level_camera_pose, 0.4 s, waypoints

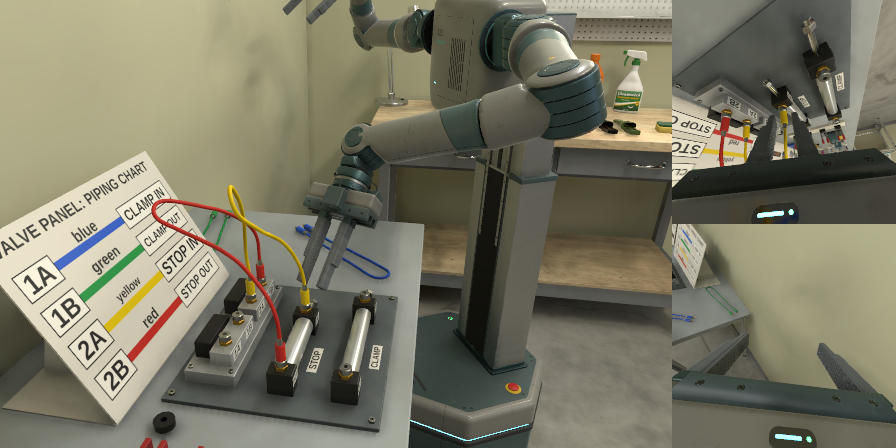R -115 66 1732, -68 64 -36, -57 -16 80, 128. L -38 450 769, -36 74 -58, 85 0 -53, 28. Base. Camera 549, 0 41 91, 100 0 0
R471516683432564464443484580128 L490613442464574442585500447028 B500500500

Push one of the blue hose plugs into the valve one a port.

R471517683432564464443484580128 L497596462459580455588520457028
